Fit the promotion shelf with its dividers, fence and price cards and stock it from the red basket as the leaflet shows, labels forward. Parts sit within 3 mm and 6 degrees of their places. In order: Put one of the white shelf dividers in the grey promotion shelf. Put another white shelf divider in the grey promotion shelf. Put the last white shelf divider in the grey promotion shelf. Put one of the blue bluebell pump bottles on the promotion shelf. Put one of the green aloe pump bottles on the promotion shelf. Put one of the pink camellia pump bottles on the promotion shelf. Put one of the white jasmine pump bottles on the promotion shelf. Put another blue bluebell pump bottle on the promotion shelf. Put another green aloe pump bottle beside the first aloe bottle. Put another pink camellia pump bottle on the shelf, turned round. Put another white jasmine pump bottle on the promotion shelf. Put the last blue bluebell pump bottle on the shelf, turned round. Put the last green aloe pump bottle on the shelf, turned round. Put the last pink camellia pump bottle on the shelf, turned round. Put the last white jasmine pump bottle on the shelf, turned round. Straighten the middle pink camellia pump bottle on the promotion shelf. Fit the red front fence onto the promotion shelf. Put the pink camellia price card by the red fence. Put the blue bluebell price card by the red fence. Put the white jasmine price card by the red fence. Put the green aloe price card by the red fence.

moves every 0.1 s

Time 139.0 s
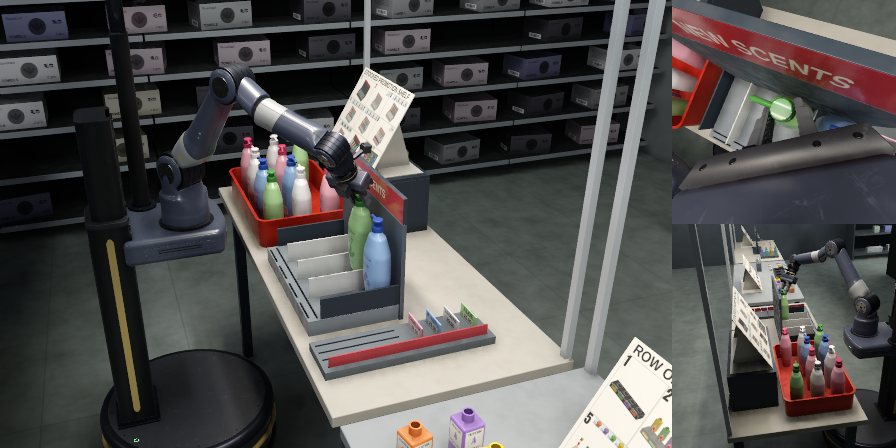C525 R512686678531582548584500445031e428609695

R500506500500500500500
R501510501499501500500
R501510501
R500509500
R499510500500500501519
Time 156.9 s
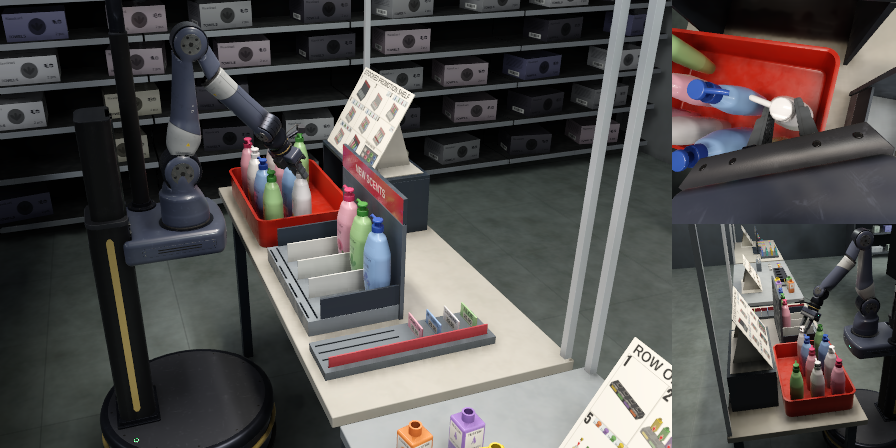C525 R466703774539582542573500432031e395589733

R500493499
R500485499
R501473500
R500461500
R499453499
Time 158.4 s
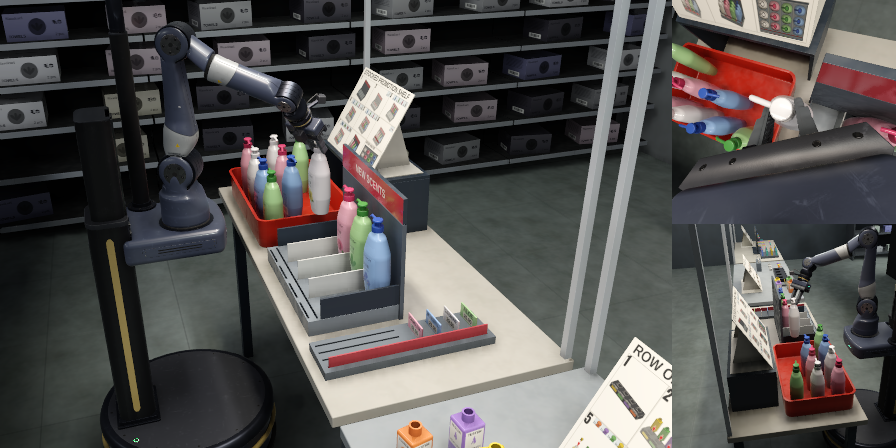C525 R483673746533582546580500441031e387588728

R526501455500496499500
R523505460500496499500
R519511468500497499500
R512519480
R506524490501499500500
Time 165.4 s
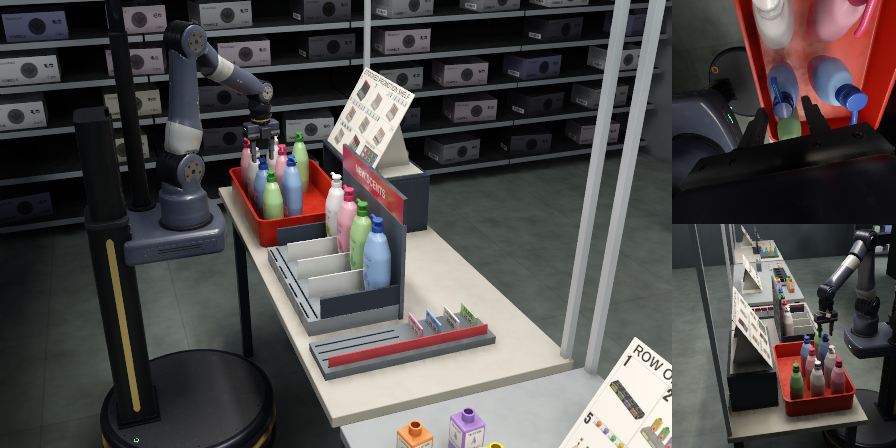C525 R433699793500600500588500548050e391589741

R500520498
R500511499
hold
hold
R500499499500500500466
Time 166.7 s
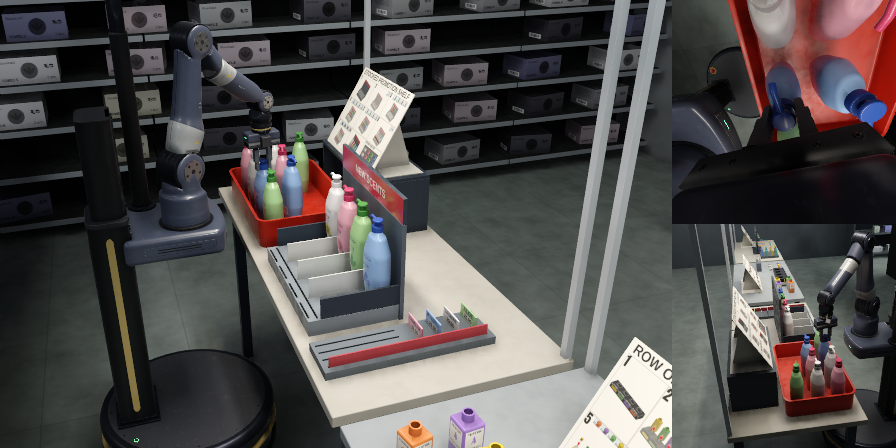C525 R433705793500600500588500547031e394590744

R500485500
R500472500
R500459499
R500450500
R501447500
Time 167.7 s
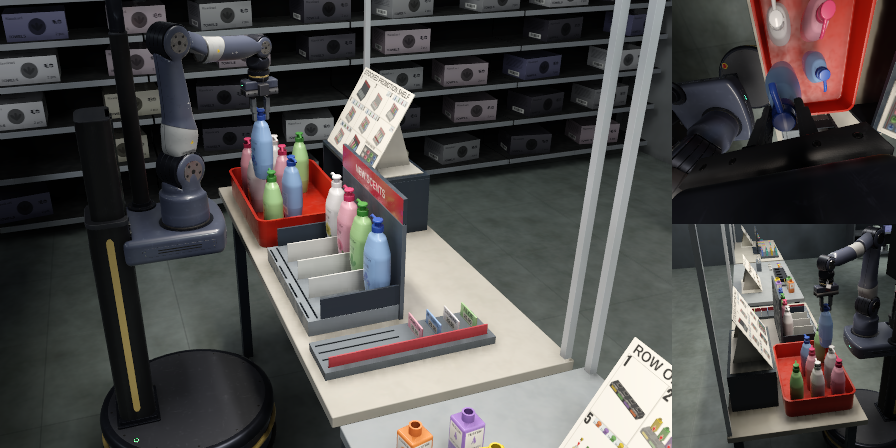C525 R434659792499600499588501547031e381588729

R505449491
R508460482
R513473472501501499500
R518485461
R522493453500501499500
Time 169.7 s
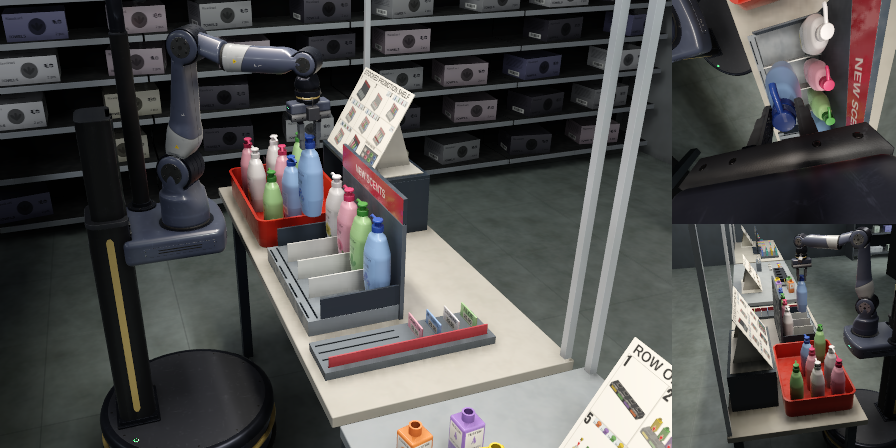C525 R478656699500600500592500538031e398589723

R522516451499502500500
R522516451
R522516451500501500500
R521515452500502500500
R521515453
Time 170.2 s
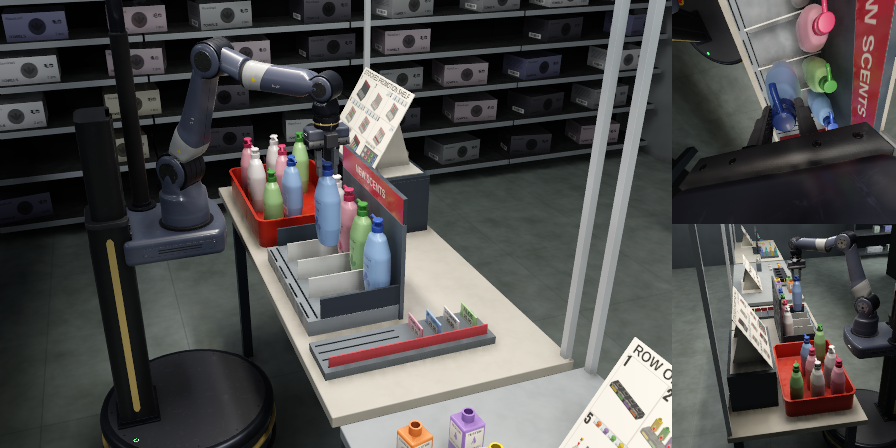C525 R490665673500600500594500535031e416597710

R522515453500501499500
R522516453500502499500
R519518458
R516522465499501500500
R511526478
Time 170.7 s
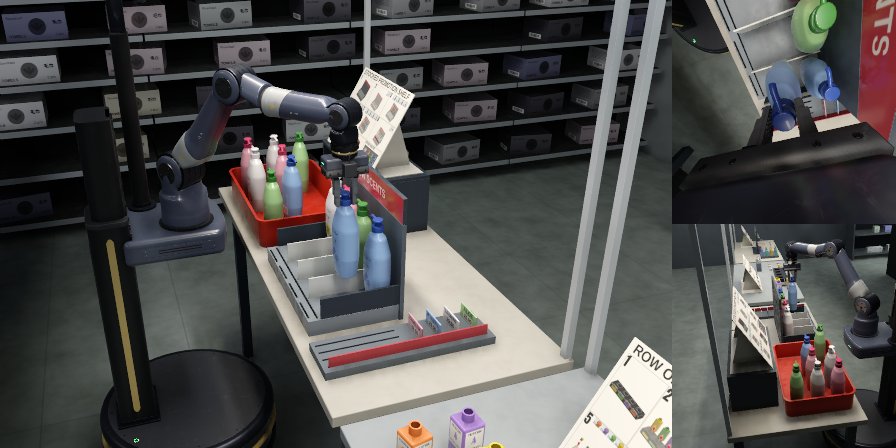C525 R501676649500600500594500533031e431611695

R506528490
R503523498
R501515501
R499506502
hold
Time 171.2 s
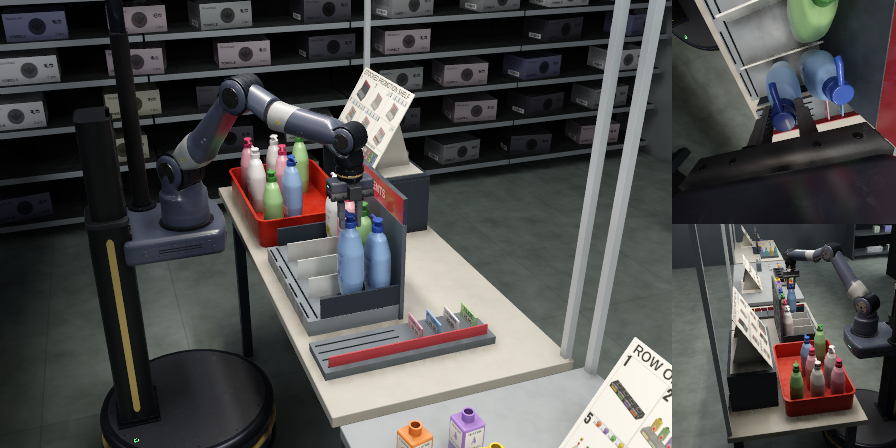C525 R504688646500600500595500533031e434615692

hold
R499496501
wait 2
R499496502
R498496502
R498496502
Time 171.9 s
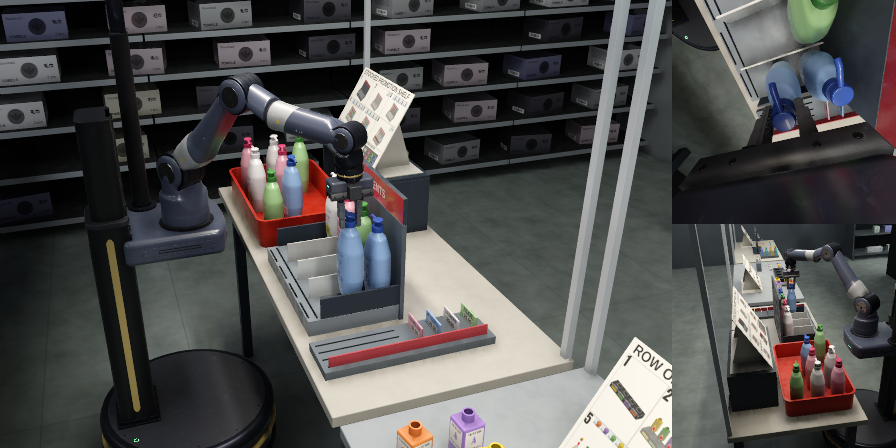C525 R504688646500600500594500533031e434615692

hold
hold
R501501501
R503506501
R503510501
R501510501500501501500
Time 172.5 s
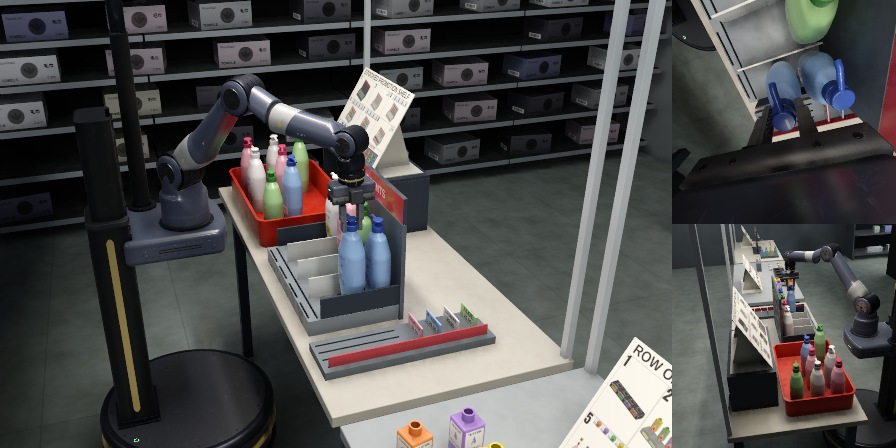C525 R505691646500600500594500533031e435616692

R500509501
R499508501500500500519
R499504501
hold
hold
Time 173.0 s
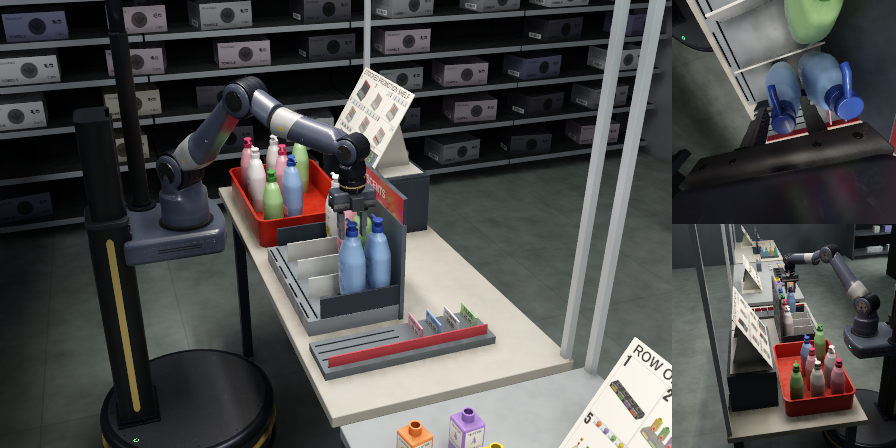C525 R505695647499600500595501532050e437617691

hold
hold
R499492500
R499483500
R499471501
R498466503
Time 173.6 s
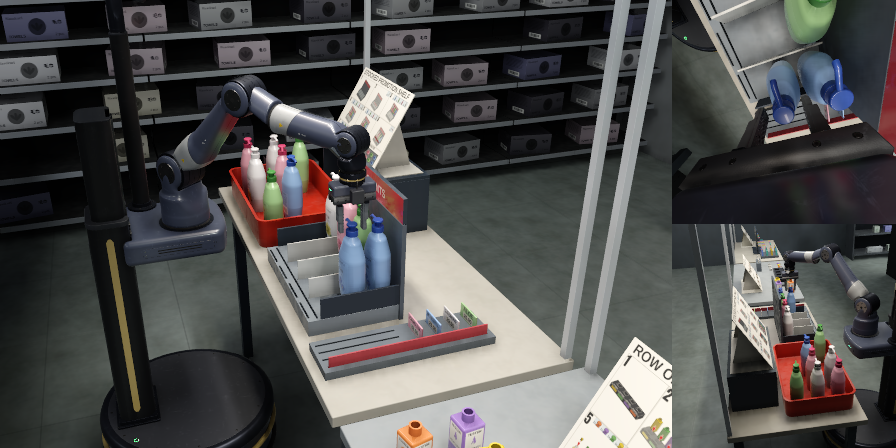C525 R505688647500600500595501532050e436616692

R494472511
R489483521
R483492533500501500500
R479497542500502500500
R476499547
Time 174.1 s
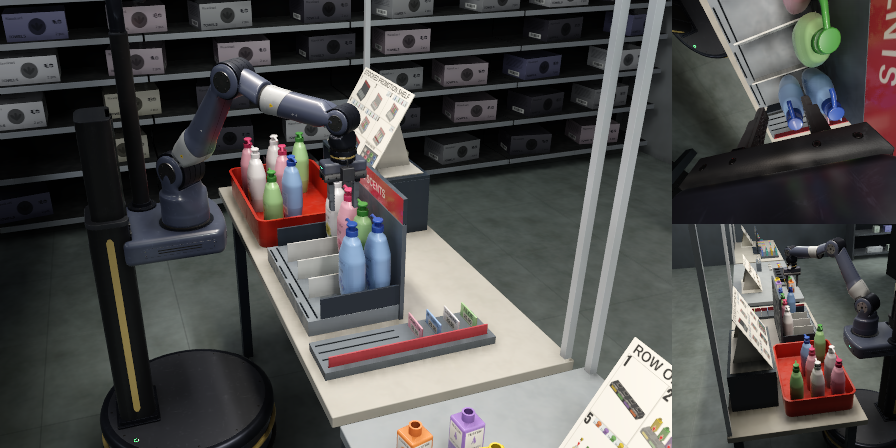C525 R498680660500600499595500531050e427605701

R475500549500501500500
R475500548
R475500548501502500500
R475500549
R475500549
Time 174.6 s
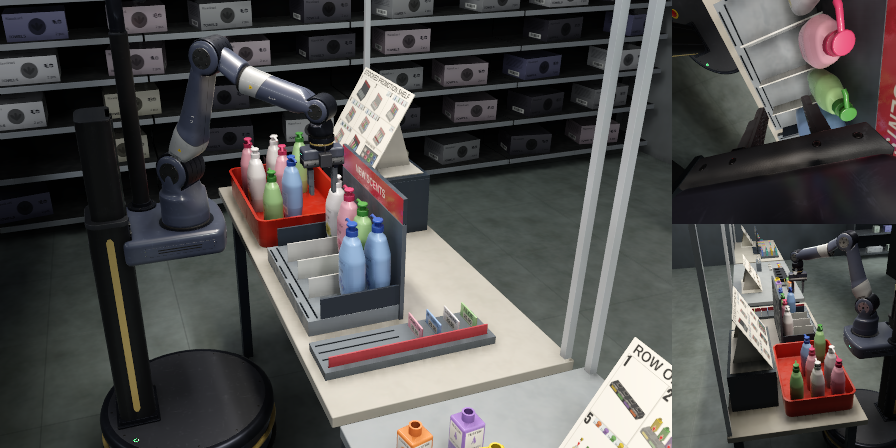C525 R484681686500600499596500528050e411594716

R476501547500501500500
R476501547500502501500
R475500548501502501500
R475500548
R475500549501501500500
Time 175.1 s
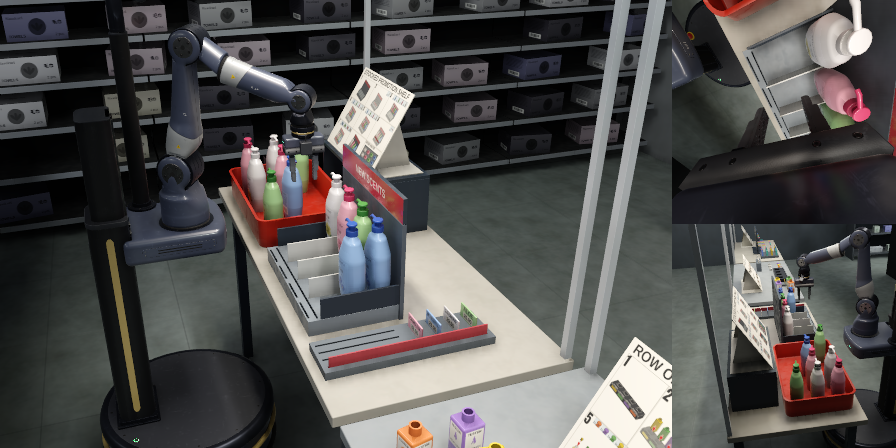C525 R471681712500600499597500526050e395589726

R475500549
R476500548501502500500
R477501547
R476501548501501501500
R476501549501501501500
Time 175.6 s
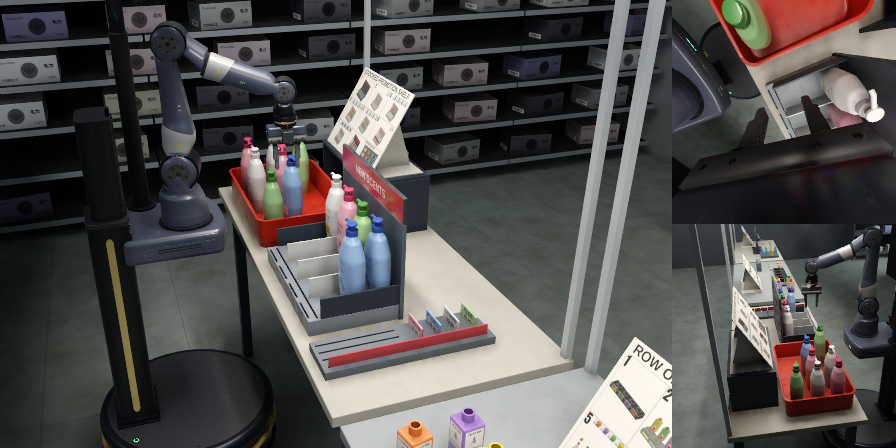C525 R457682739500600499597500524050e381588728

R476500547501501500500
R476501548501501500500
R478504545501502501500
R481509539
R488513526
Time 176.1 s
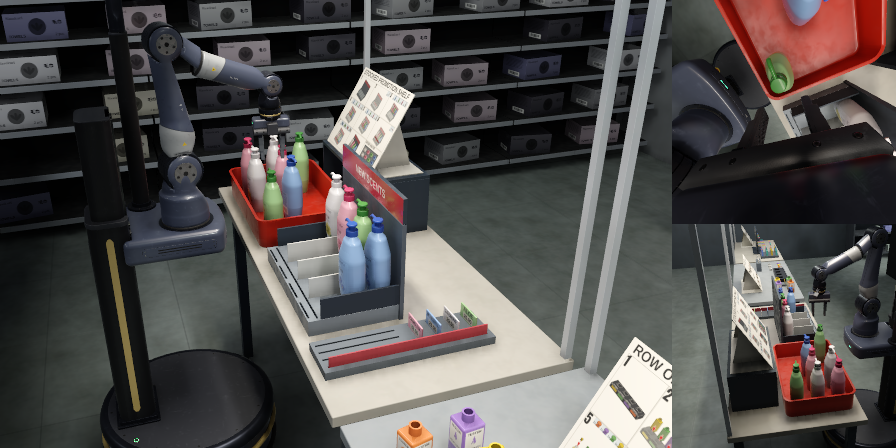C525 R444684763500600499598500521050e378588727

R494513513501500500500
R499508505
hold
hold
hold
hold
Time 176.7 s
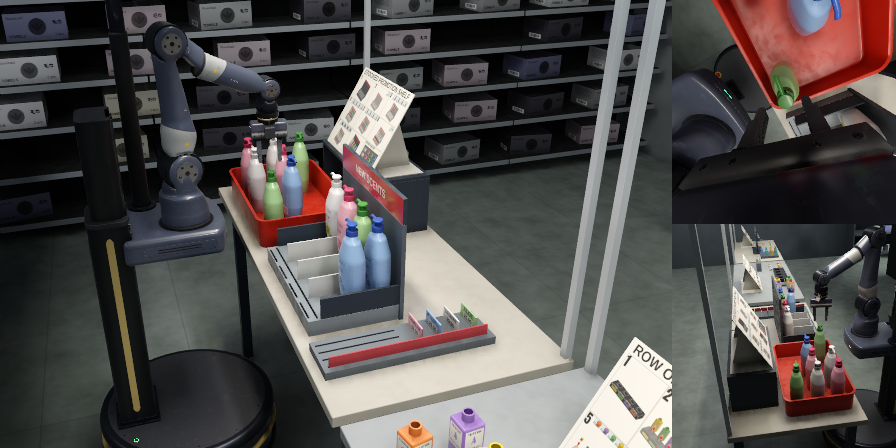C525 R442688766500600500598500521050e380588728

R500500499
R501500498
R501500498
hold
hold
R501504499500499500500
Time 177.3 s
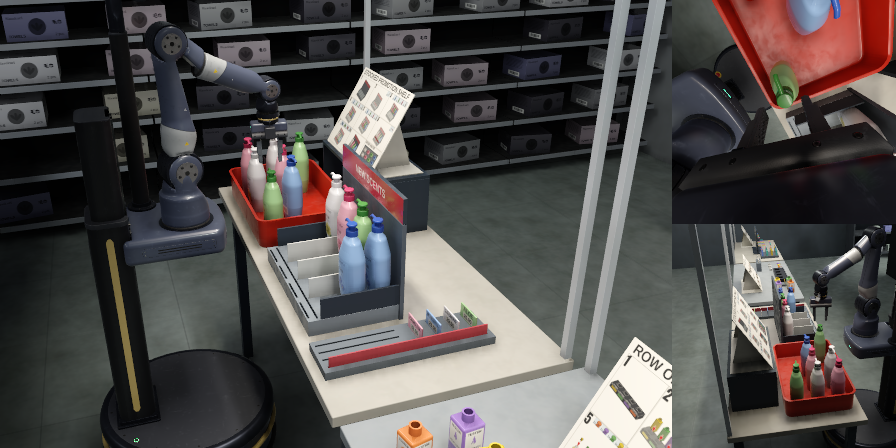C525 R443688766500600500598500521050e380588728

R501510498500497500500
R501517497500496500500
R501521497500496500500
R501524498500497500500
R501524499
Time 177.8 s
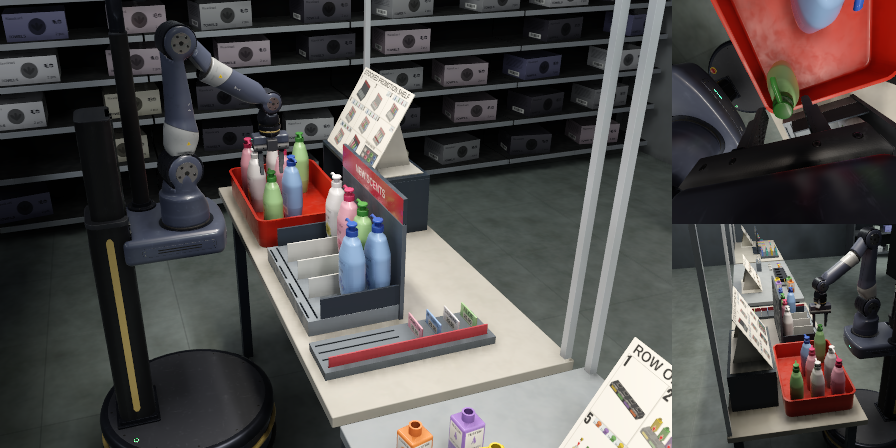C525 R443698765500600500596500527050e386588731

R500520499
R500512499
R499506499
hold
hold
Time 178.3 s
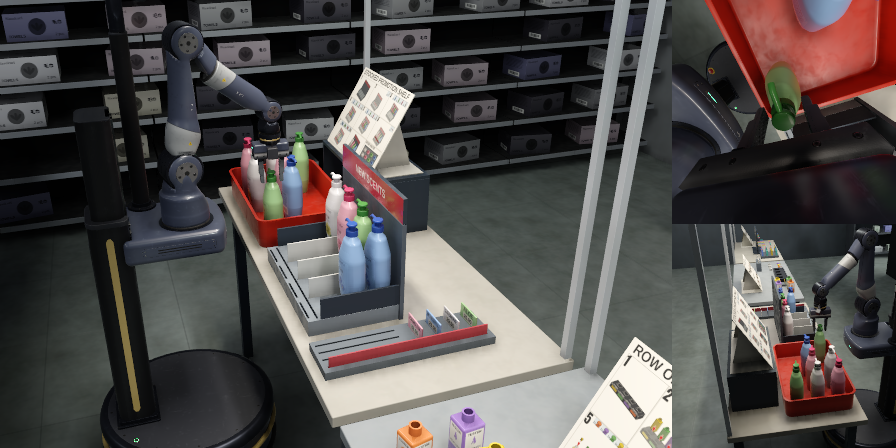C525 R443704765500600500596500527050e390588734

R500499500500500500466
hold
R500500499
hold
hold
hold
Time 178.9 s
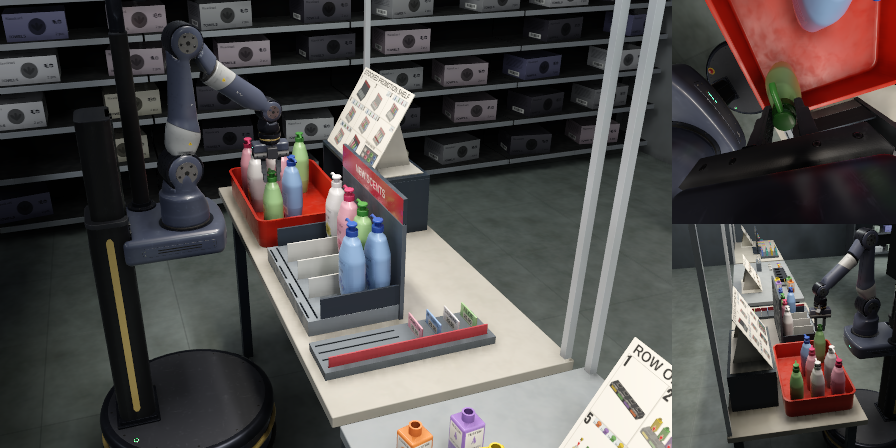C525 R443704765500600500596500527031e390588734

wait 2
R500494499
R500487499
R501475500
R501465500
R501455500
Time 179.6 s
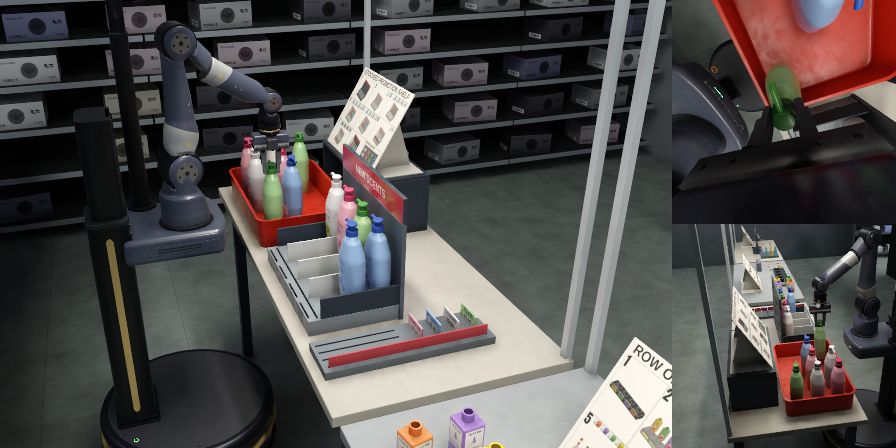C525 R443697765499600499596501527031e384588731

R501451500
R501457499
R502463496
R507475487
R513483477
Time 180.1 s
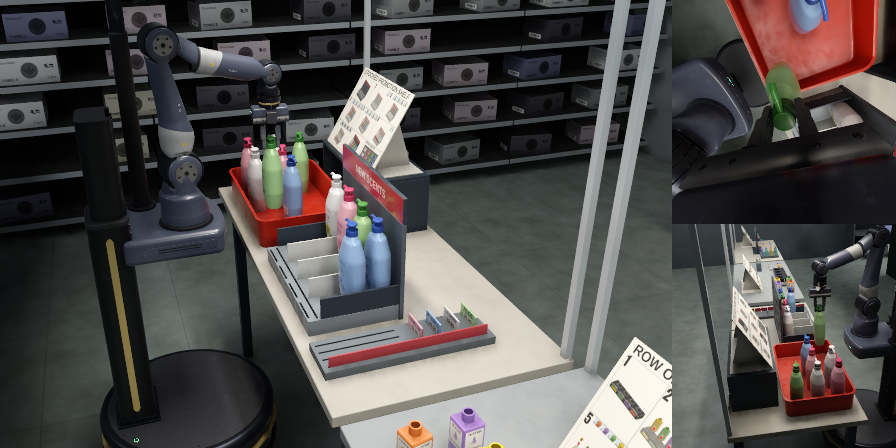C525 R444675763500600500596500527031e375588725

R518492467
R522496459500499499500
R524499454
R524499453
R524499453499499500500
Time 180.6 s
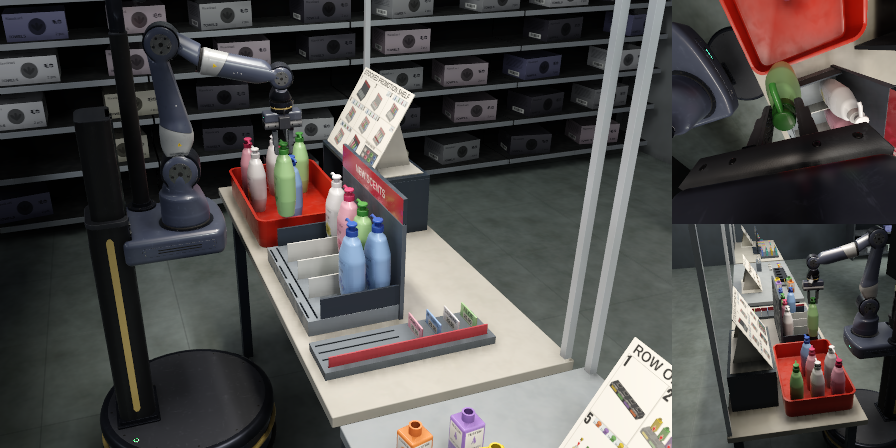C525 R456673741500600501596500528031e378588728

R525499452
R526498452
R525498453500499499500
R525499452
R524499453499499500500
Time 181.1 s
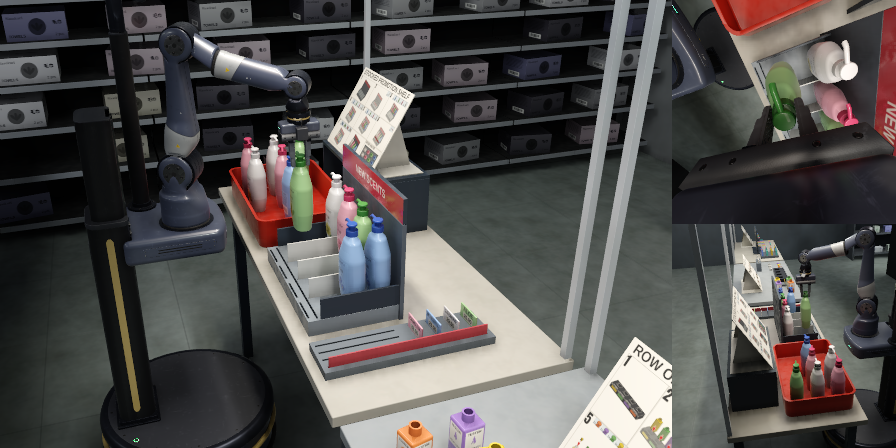C525 R470674716500600501596500529031e391588727

R525499452499499500500
R525499453
R525499452
R524498453500499500500
R524498454
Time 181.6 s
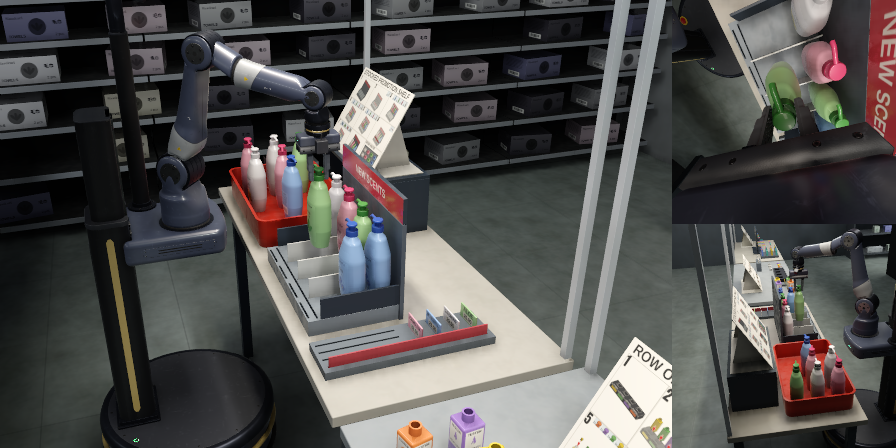C525 R484674690499600501595500531031e408593718

R523500455499499499500
R520505461
R515511471
R510518483
R505523493
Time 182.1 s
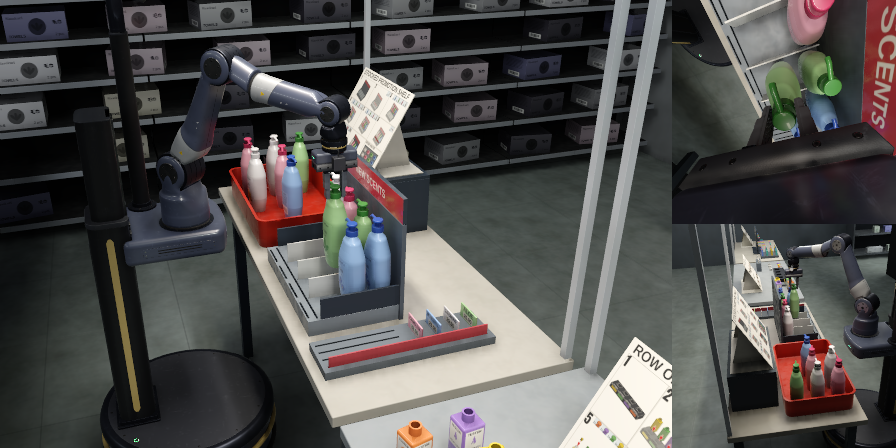C525 R494679672500600500595500532031e421600708

R502519499
R500513501
R499504501
hold
hold
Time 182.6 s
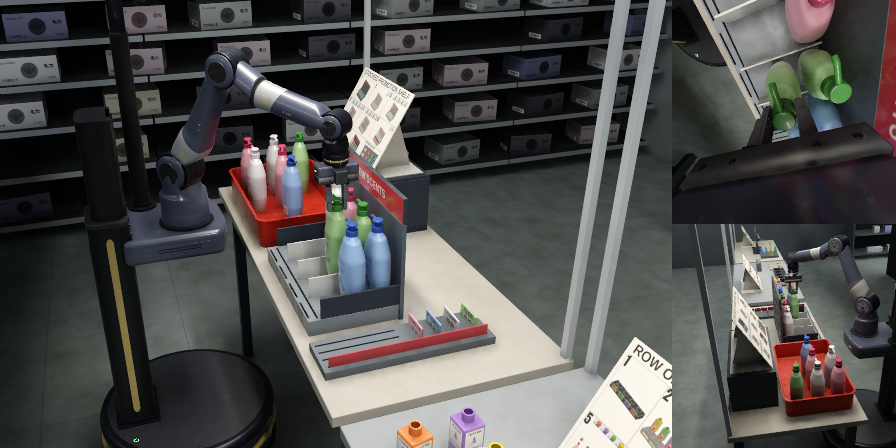C525 R495687671500600500595500532031e424602707

R499497501
hold
R498497502
hold
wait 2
R501501501
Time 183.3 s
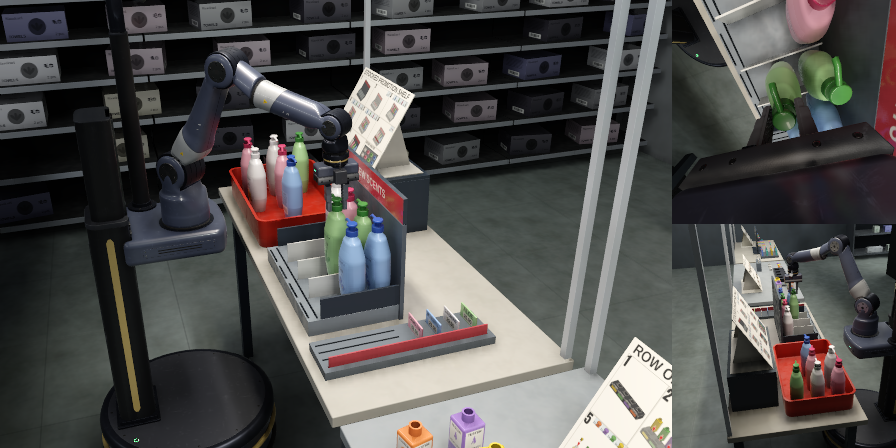C525 R495688672500600500595500532031e423601707

R502507501
R502510501
R501510500
R500508501
R499509501500500500519
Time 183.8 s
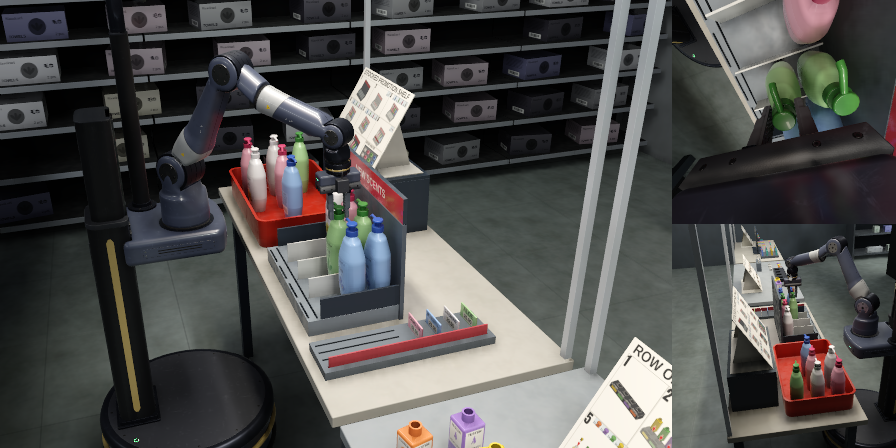C525 R497694672500600500595500532032e426603706

R499505500
hold
hold
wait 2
R499492501
R499482501
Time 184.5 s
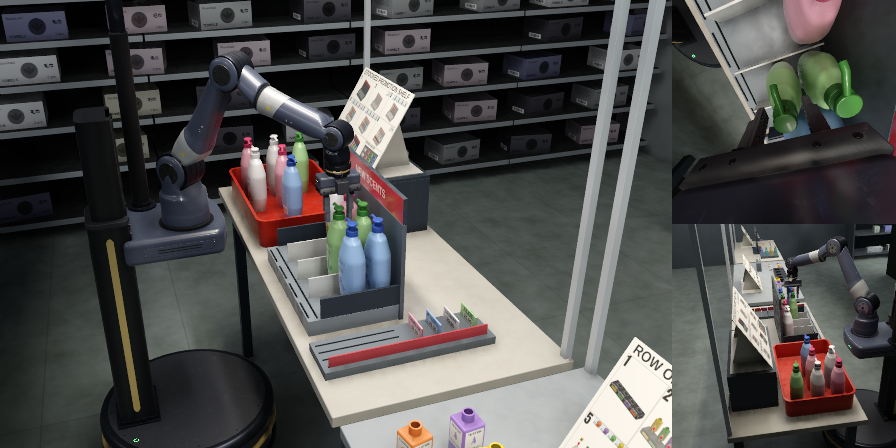C525 R496694672500600500595500532050e426603706

R499471501
R498466503
R496471512
R492483525500501500500
R488493538500502501500
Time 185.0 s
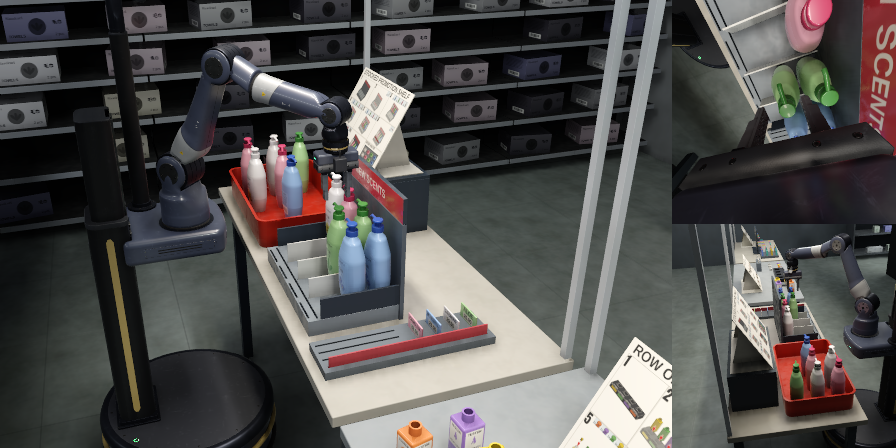C525 R495680678500600500595500531050e420599710

R486498548500502501500
R484500553501502500500
R483501553501502500500
R484501552500503500500
R484500554
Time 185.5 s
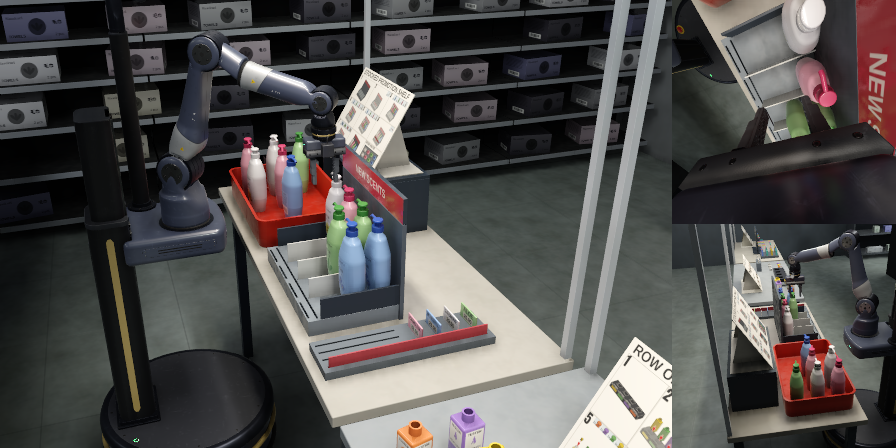C525 R486680705500600499596500527050e409592722

R484500553501502500500
R484501553501502500500
R484501554501502500500
R484500552501502500500
R484500553501503501500
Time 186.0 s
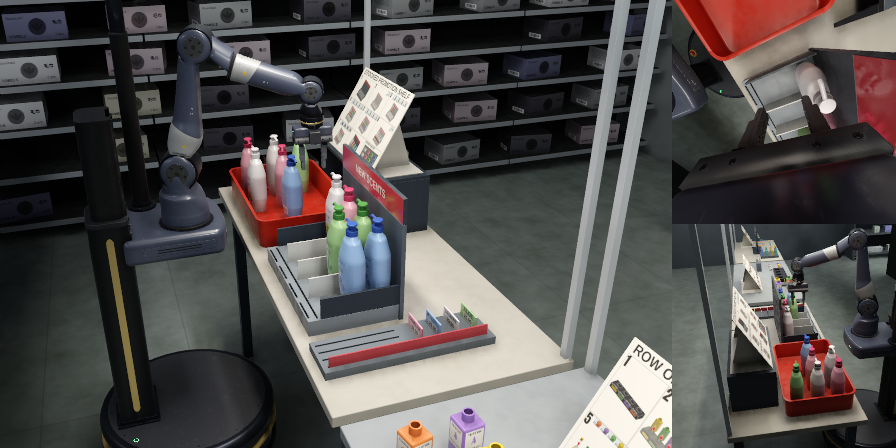C525 R478681731501600499597500524050e399590729

R484501553
R484501553501502500500
R484500554501503500500
R484500553
R485501552501502500500
